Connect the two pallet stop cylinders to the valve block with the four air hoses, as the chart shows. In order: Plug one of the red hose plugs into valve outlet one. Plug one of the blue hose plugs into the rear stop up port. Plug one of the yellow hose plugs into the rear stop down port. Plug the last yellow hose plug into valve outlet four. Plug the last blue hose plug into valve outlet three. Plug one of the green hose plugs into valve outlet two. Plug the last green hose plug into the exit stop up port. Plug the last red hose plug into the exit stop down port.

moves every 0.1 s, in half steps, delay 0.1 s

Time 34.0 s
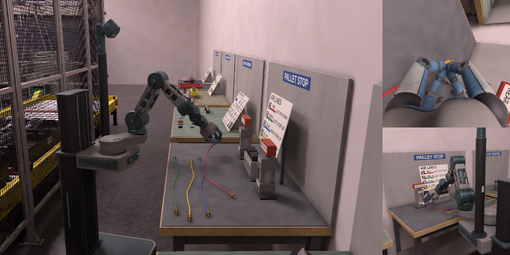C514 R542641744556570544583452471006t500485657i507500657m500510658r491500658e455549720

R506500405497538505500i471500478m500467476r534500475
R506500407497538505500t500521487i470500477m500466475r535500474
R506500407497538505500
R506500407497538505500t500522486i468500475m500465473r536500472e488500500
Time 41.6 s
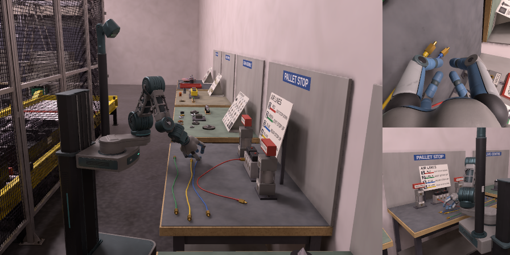C514 R512653711544565561584446496028t500477658i524500658m500523658r476500657e452553687

R500504500500500500500
hold
hold
R502506512
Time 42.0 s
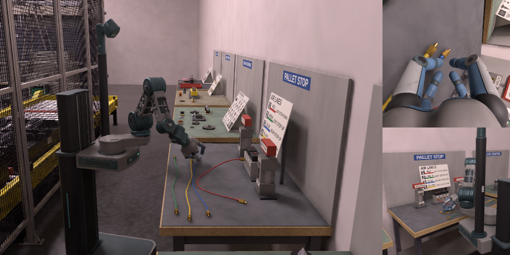C514 R512654711544565562584446497028t500477658i524500658m500523658r476500657e454554686

R503512526498498500500
R504516532498496500500
R506516529
R504512522500498500500
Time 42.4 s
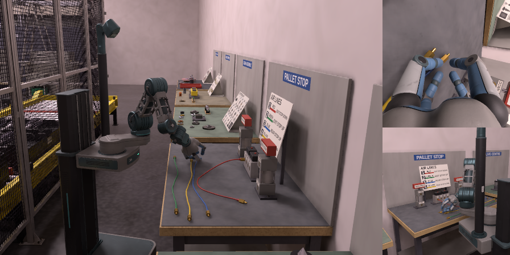C514 R513657716543566562584446498028t500477658i524500658m500523658r476500657e455555688

R504508518
R502506510t500498500
R501506504t500503501i495500500m500495500r505500500
R500506500
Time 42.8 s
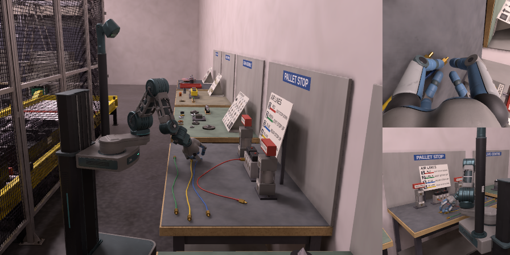C514 R513658719542566563585447499024t500480656i524500658m500523658r476500657e457556689

R500506500t500502501i495500500m500495500r505500500
R500506500t500503501i494500500m500494500r505500500
R500506500t500503501i494500500m500495500r505500500
R500506500t500503501i494500500m500494500r505500500
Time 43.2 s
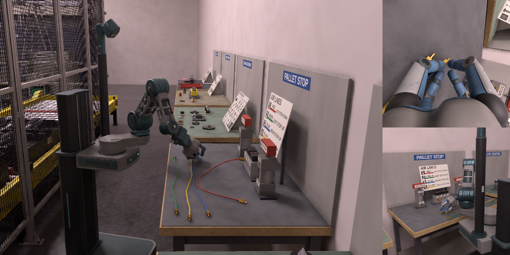C514 R513658719542566563585447499012t500486657i517500658m500517658r482500658e457556689

R502506500t500504501i494500500m500494500r505500500
Rt500499501i494500500m500494500r506500500
R500506500t500498500i494500500m500494500r501500500
Ri493500499m500494499r501500499
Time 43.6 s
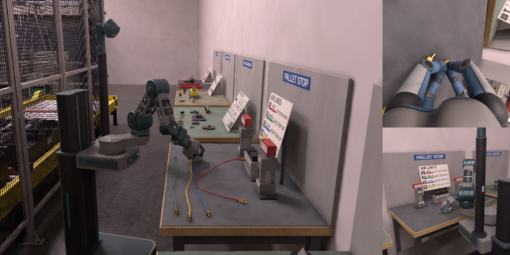C514 R513659719542566563584446499004t500488658i512500659m500511658r486500659e458557688

R500506500t500514493i480500487m500481488r520500488
Rt500525484i464500471m500465472r537500473
Rt500533475i454500455m500456456r547500458
R500506500t500531476i455500457m500458459
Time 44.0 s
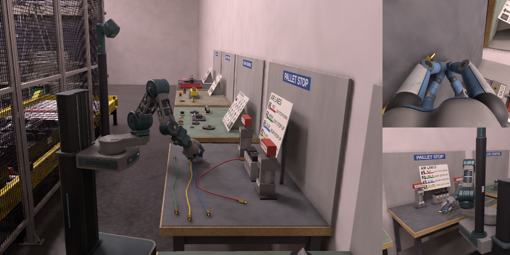C514 R513659719542566563584446499000t500491656i510500658m500507657r485500658e458557688

R500506500i456500458
Rt500529479m500460461
Rr543500461
hold
Rt500500503i496500500m500499502r499500501
